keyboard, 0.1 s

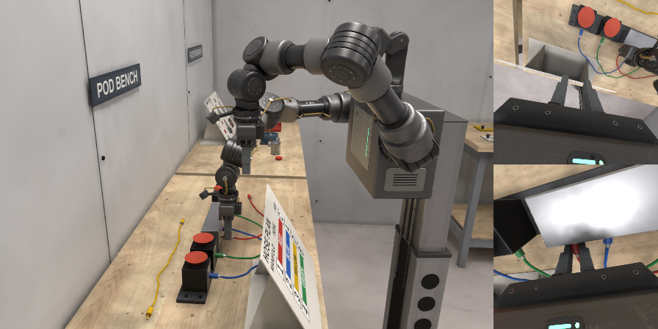R -60 680 1243, 0 100 -9, 7 9 99, 13. L 0 358 1012, 0 100 0, 1 0 100, 28. Base. Camera 733, 0 33 94, 100 0 0

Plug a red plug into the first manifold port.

R> a1 x13
